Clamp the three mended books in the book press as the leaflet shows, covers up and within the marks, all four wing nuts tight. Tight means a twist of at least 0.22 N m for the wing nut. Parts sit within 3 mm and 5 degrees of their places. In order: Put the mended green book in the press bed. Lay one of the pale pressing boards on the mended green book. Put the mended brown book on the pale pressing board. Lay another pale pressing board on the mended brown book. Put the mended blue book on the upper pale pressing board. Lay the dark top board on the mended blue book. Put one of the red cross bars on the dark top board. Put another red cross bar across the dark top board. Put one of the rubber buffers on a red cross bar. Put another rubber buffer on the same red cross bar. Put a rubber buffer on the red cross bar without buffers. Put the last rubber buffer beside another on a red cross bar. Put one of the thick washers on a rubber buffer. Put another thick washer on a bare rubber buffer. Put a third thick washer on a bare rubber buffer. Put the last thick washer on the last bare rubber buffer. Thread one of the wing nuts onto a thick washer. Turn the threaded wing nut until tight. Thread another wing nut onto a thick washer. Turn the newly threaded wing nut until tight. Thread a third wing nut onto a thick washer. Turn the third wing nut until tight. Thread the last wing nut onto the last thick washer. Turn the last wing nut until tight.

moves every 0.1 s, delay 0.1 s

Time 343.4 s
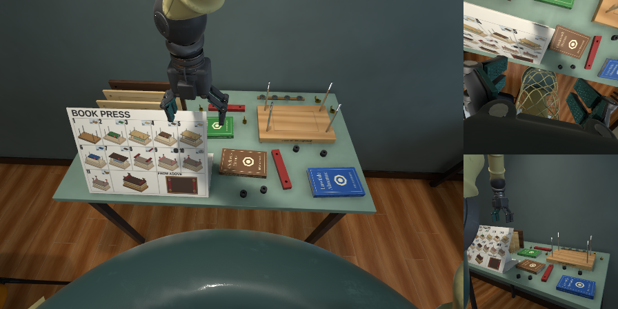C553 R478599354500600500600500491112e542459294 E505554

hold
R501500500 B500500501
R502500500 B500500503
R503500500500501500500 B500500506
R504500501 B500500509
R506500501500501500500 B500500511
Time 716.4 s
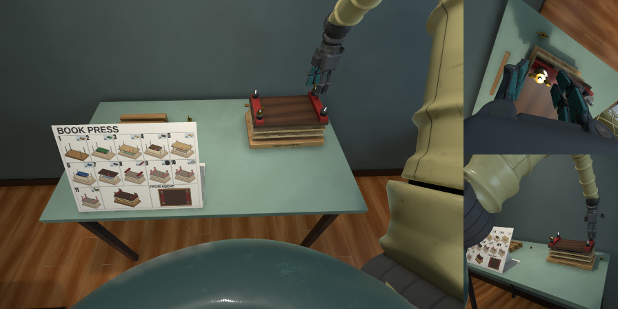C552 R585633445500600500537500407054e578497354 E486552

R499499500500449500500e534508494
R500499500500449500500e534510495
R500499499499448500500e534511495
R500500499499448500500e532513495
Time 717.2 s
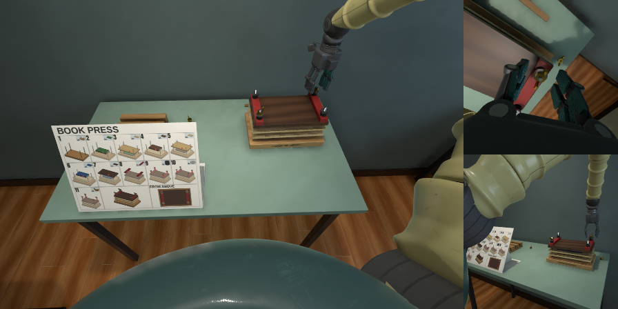C552 R584633445501600500592499540054e607507349 E486552

R499499500500448500500
R499500500500448500500
R499500499500449500500e521518496
R499500499499449500500e521519496
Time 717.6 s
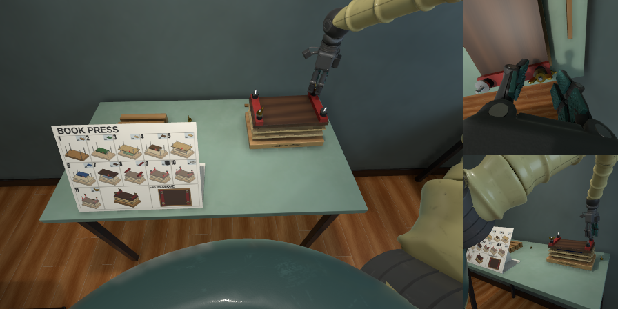C552 R585633446501600500535499594054e617514347 E486552

R499500499499448500500
R499499500500448500500
R499499499500448500500
R499499499500448500500e515517497
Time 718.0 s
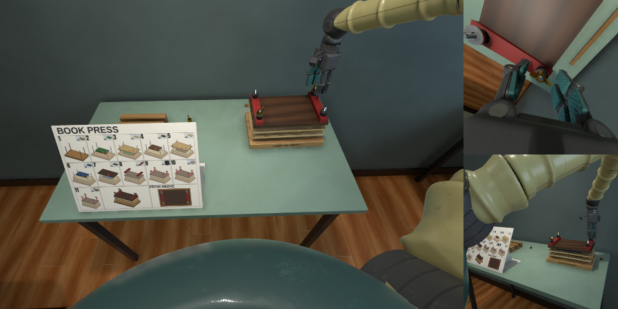C552 R584633445501600500457500590054e625521346 E486552

R499499500500449500500e514517498
R500500500500449500500e511515498
R500500500500450500500e509513498
R499499499500462500500
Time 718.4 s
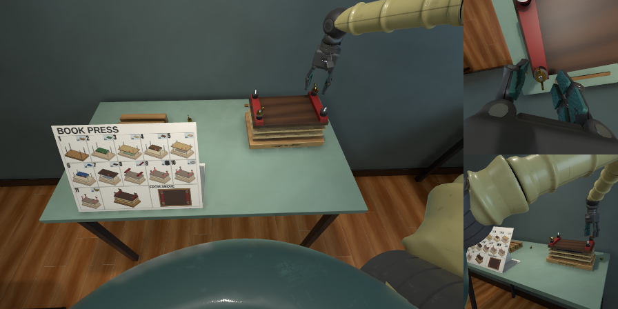C552 R584633445501600500406501533054e630528345 E486552

R499498499500476500500
R499500499499488500500
hold
R500500500500500500500
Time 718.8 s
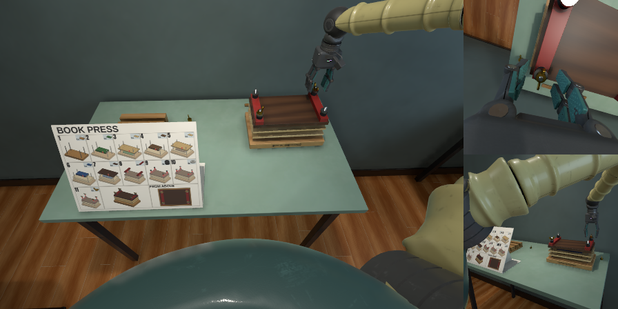C552 R584633445501600500400501492054e632530345 E486552

R500499500501500500460
R499499499500500500460
R499499499500500500460
R499499500500500500467
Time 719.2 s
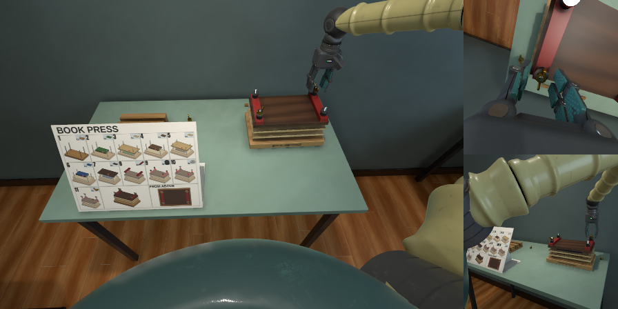C552 R584633445501600500400501491033e632530345 E486552

hold
hold
R500499499500502500500
R500500499500509500500
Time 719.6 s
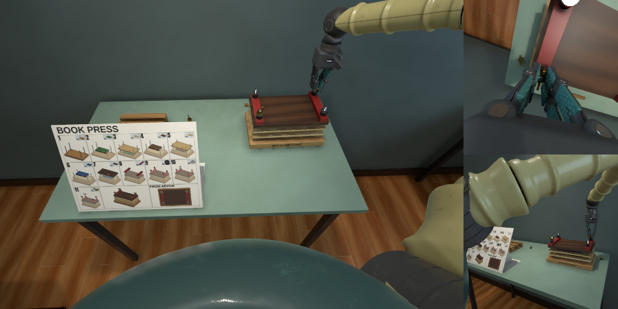C552 R584633445500600500400500491014e632530345 E486552

R499500499500518500500
R499500499500532500500e496494501
R499500499500546500500e494491501
R500500499500551500500e491488502
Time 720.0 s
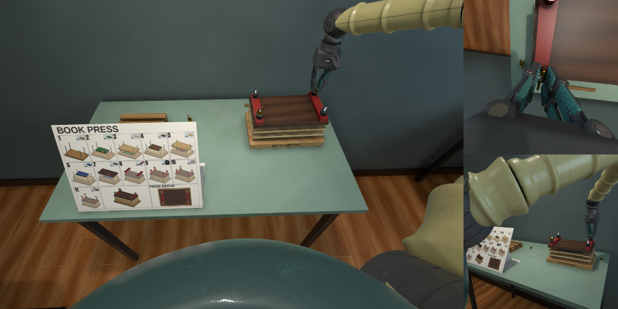C552 R584633445500600500402500520014e631529345 E486552

R500500499500552500500e489487502
R500500499500553500500e488485502
R500500499500552499500e486484502
R500500499500552499500e485484503
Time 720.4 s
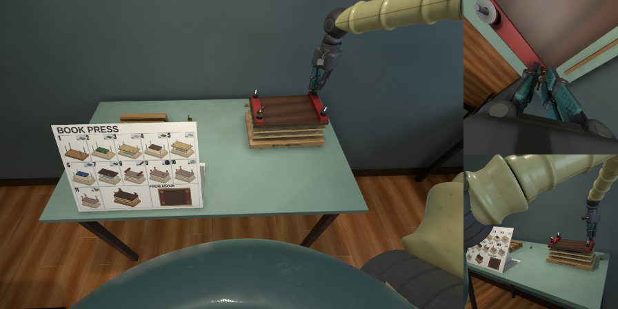C552 R584633445500600500445500584014e627523346 E486552

R500500499500553499500e483484503
R500500499500552500500
R500500499500552500500
R500500499500552499500
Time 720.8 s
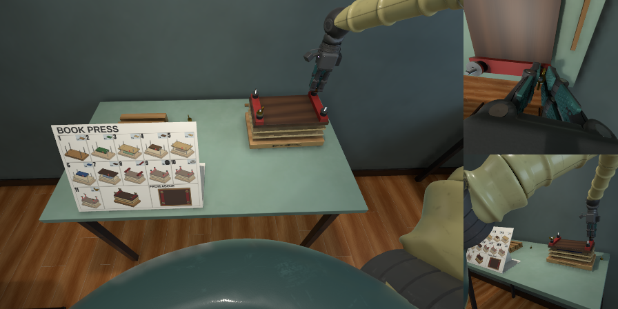C552 R584633445500600500522500598014e620516347 E486552

R499500499499551499500e477483505
R499500499499552499500e476484505
R500500499500552500500
R500500499500552500500
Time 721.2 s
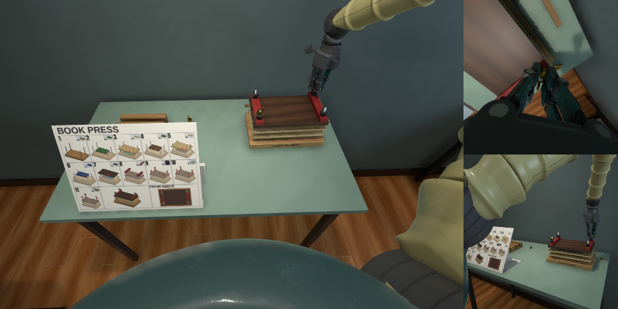C552 R584633445500600500585500552014e610509349 E486552

R499500499499552499500
R499500499499552499500e467486506
R499499499500552499500e468488505
R500499499500552499500
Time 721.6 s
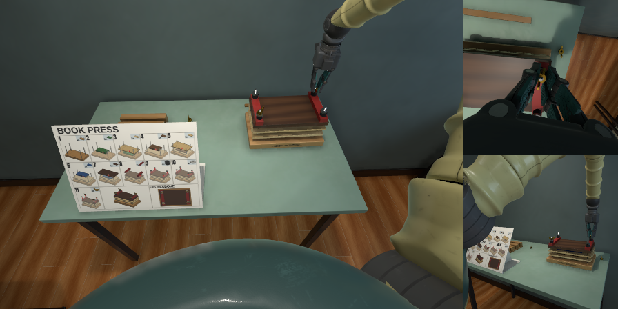C552 R584633445500600500597500476014e597502351 E486552

R500500499500553500500
R499499499500552499500
R499499499499551499500
R499499500499552500500e465496507
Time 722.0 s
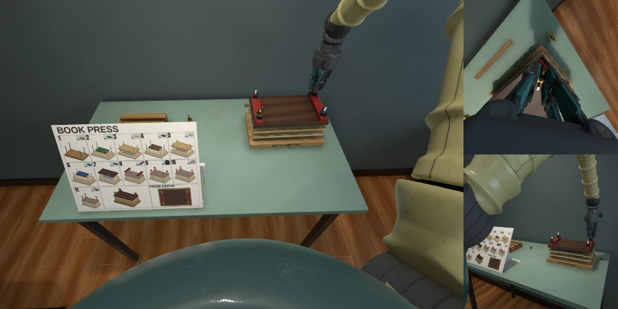C552 R584633445500600501550501413014e582498353 E486552

R499499499500552499500e466498506
R500499499500552499500
R500499499500552499500
R499499499500551499500
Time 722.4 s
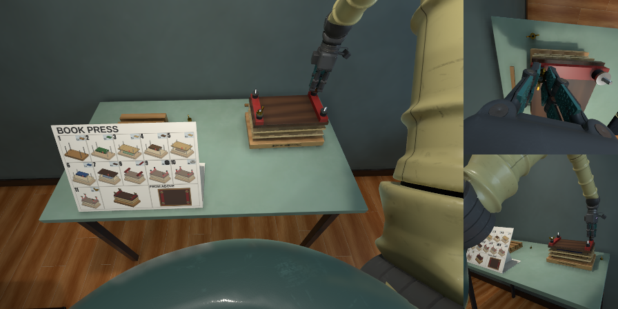C552 R584633445500600500473500404014e568497356 E486552

R499499499500551499500
R500499499500552499500
R500499499500550499500e468508506
R500499499499538499500e477507505
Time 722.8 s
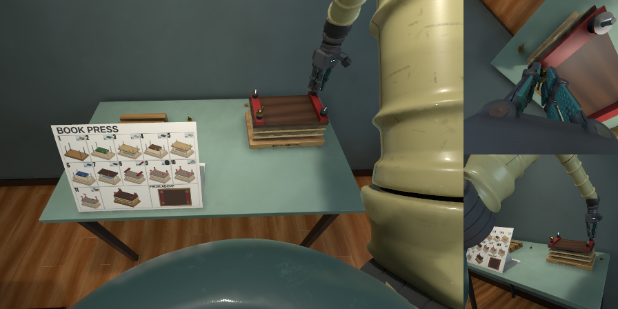C552 R584633445500600501412500453014e551499358 E486552

R500499499499524500500e483506503
R500499499500512500500
hold
hold
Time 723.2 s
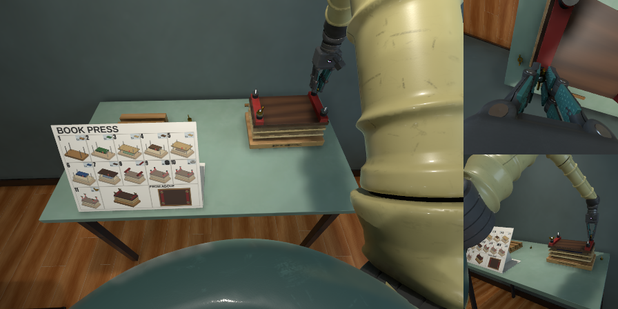C552 R585633445500600500400500492014e544501359 E486552

R500499499500500499540
hold
hold
R499499500500499500500
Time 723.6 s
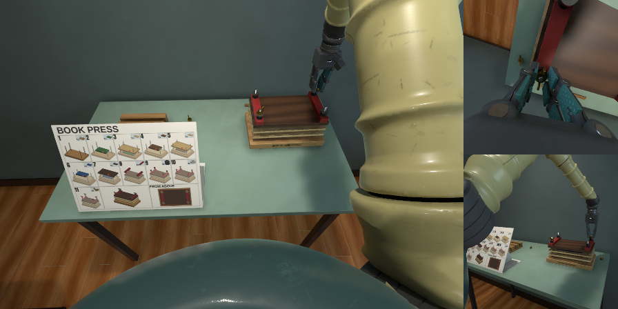C552 R585633445500600500400500492030e544501360 E486552

hold
R500500500
R500500499500499500500
R500499499500492500500
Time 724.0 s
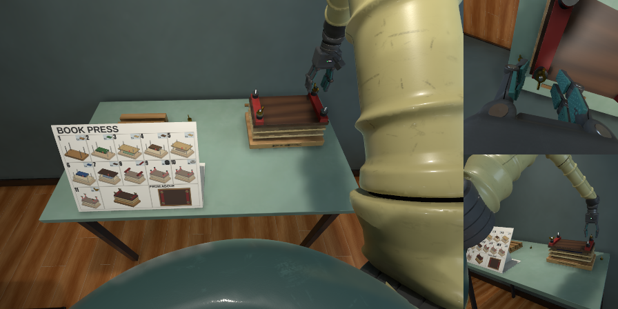C552 R585633445500600500400500491054e544501360 E486552

R500499499500482500500
R500499500500467500500
R500499500500455500500
R500499500500449500500
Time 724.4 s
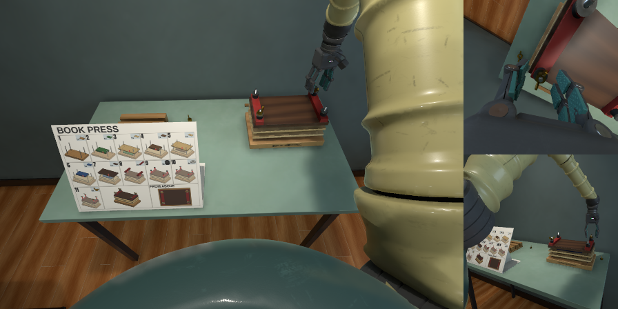C552 R585633445500600500407500463054e549499359 E486552

R499499499500448500500e537493494
R499499500500448500500e539495493
R500499500500448500500e537498494
R500500499500449500500e536500494
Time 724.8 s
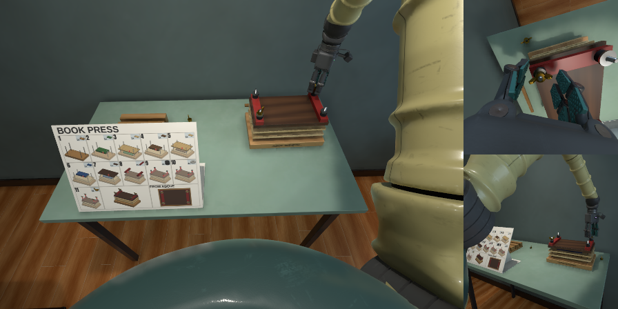C552 R585633445501600500461501408054e564497356 E486552

R499499499500449500500e536501494
R499500499499448500500e535504495
R499500500499449500500e535506495
R499499501500448500500
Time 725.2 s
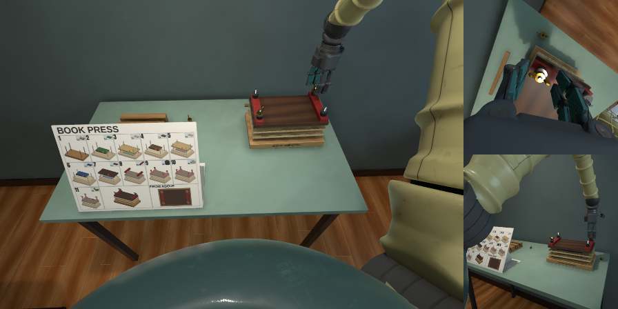C552 R584633445501600500539500408054e580497354 E486552

R500499500500448500500
R500499499500448500500
R499500499500449501500
R499500499499449500500e534515494
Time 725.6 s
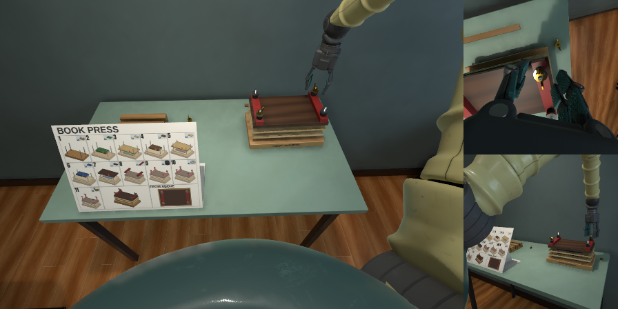C552 R584633445501600500593499464054e594501351 E486552

R500500500500449500500
R500500500500449500500
R500500500500448500500
R499500500500448500500
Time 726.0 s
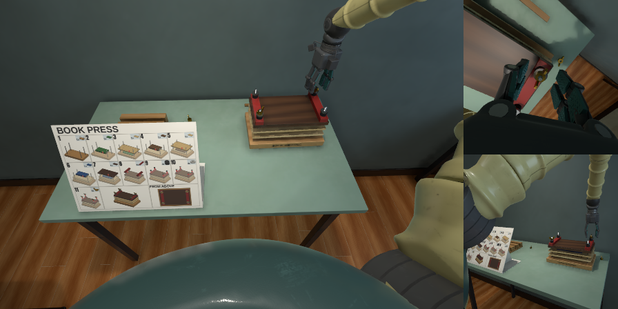C552 R584633445500600500591500541054e608507349 E486552

R499500500500448500500e525518496
R499500500500448500500e524519496
R500500500500449500500e520518497
R499500499500449500500e518517497
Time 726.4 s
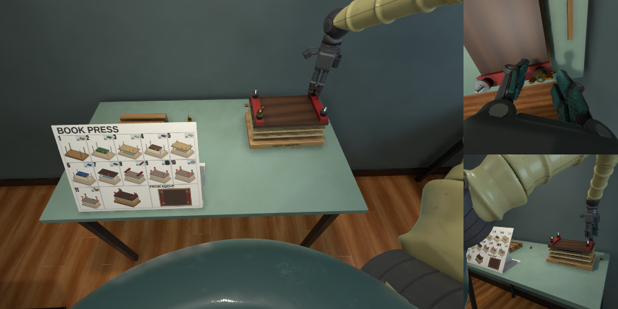C552 R584633446500600500534500594054e618515347 E486552

R499499498500448500500e517516497
R499499498500448500500e516516497
R499500499500448500500e514516498
R499500500500449500500e512515499
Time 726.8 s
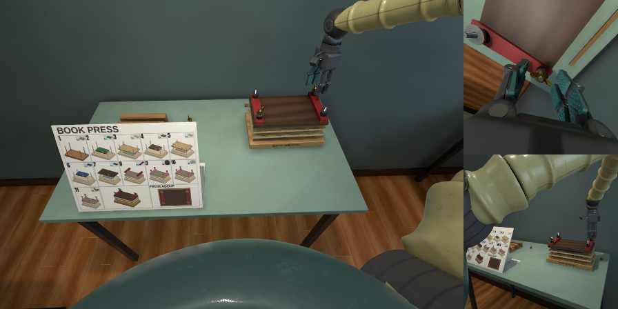C552 R584633445500600500456500590054e626522346 E486552

R499499500500448500500e511514498
R500499500500448500500e510513498
R500499499500451500500e509512499
R499499499500462500500e506509499
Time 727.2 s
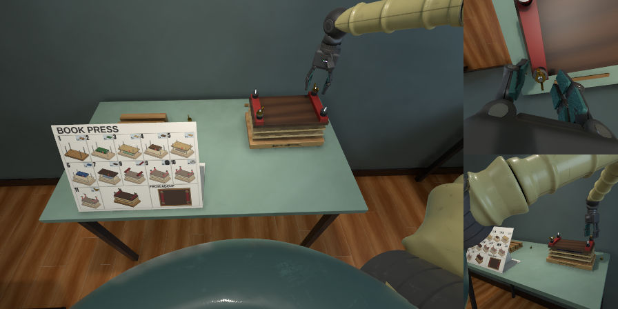C552 R585633445500600500405500531054e631528345 E486552

R499500499500476500500e504506499
R499500499500489500500e502503500
R499499499500497500500
hold
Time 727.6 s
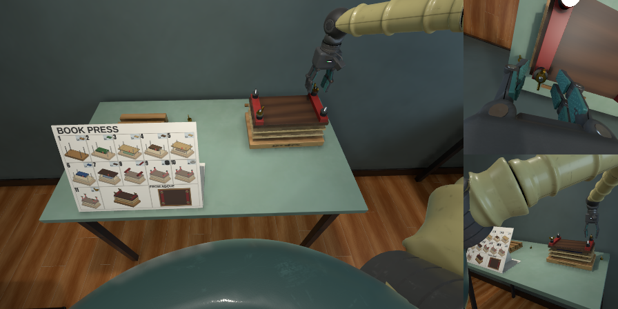C552 R584633445500600500400500491054e633531344 E486552

R499499500500500500460
R499499500500500500460
R499499500500500500460
R499499499500500500460
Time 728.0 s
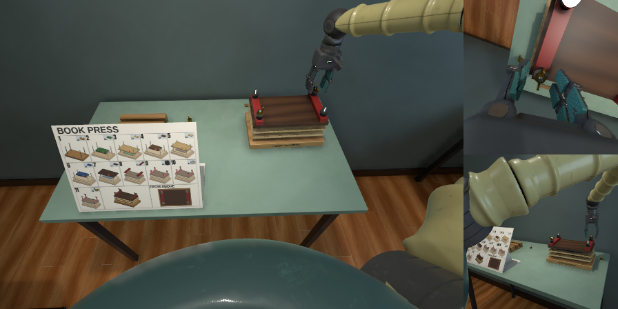C552 R584634445500600500400500490040e633531344 E486552

hold
hold
R499499499500502500500
R499500499500508500500
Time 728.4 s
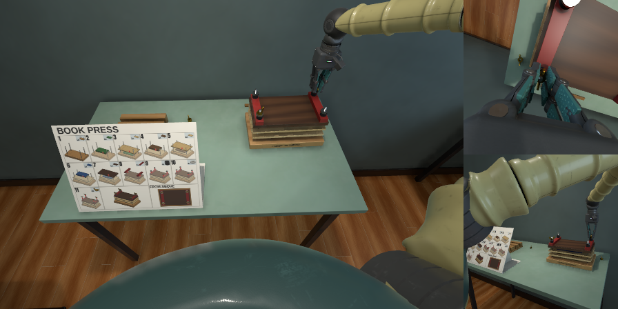C552 R584633445500600500400500490014e633531344 E486552

R499500499500518500500
R499500499500533500500
R500500499500545500500e493491501
R500500500500550500500e492491502
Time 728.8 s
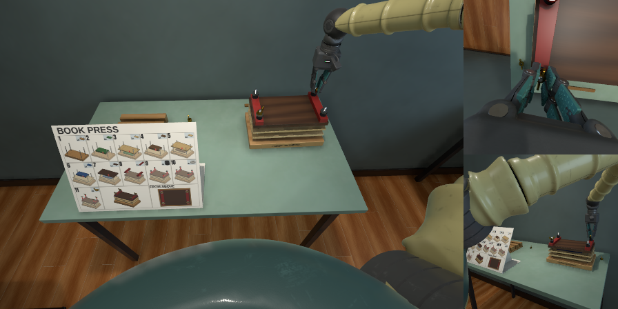C552 R584634445500600500402500519014e631529345 E486552

R500500500500551500500e490488502
R500500500500552500500e488486503
R500500500500553499500e486485503
R500500500500554499500e485484503
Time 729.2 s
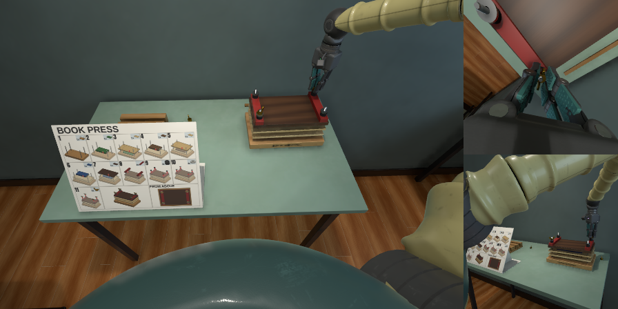C552 R584633446500600500444500583014e627524346 E486552

R500500500500554500500e483483504
R500500500500554500500e481482504
R500499500500554499500e479483504
R500499500500554499500
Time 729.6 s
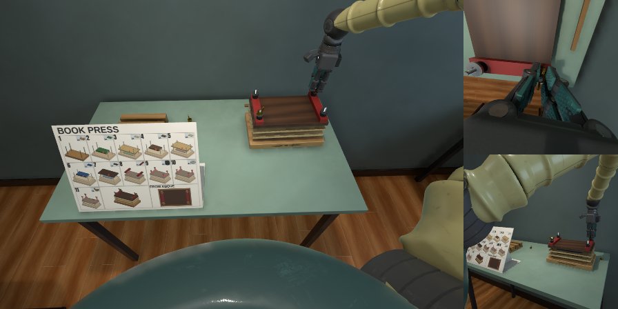C552 R584634446500600500523500597014e620517347 E486552

R500499499500554500500
R500499499500554500500
R500499499499553499500e473483505
R500499499499542499500
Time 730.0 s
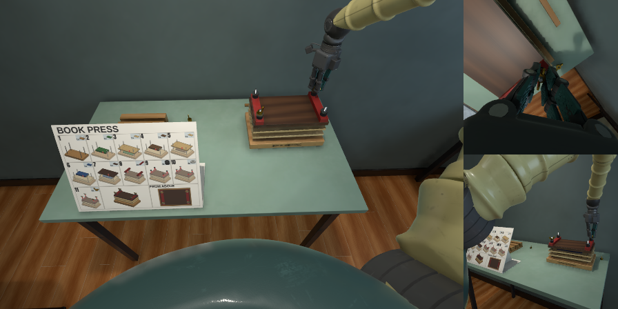C552 R584633445499600501587500549014e610508348 E486552

R500499500500527499500
R500499500500515499500
hold
hold
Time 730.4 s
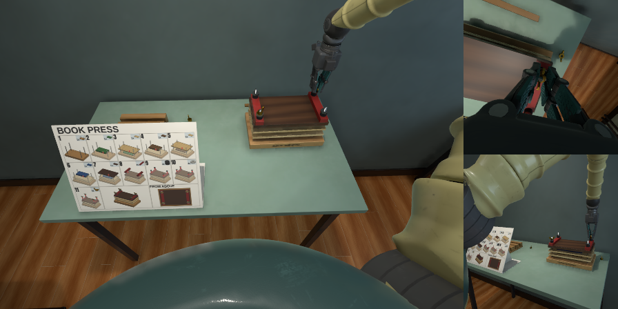C552 R584634446500600500600500504014e603505350 E486552

R501500499500508500500
R501500499500519500500
R500500500500533499500
R500500500500545499500e473490505
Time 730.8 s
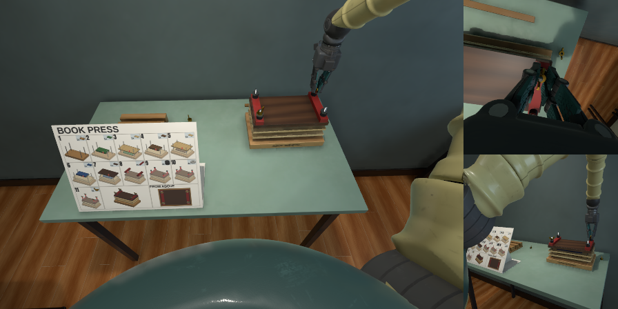C552 R585634445500600500599500490014e601504350 E486552

R501500499500550499500
R500500499500551499500
R500500499500552499500
R500500500500552499500
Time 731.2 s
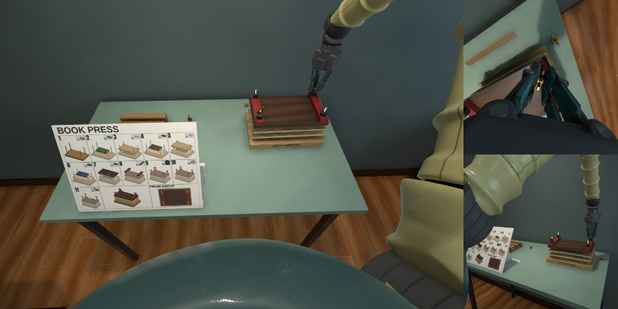C552 R585634445500600501567501426014e588499352 E486552

R500500499499552499500e465496507
R500500499499552499500
R500500499500552500500
R500500499500552499500
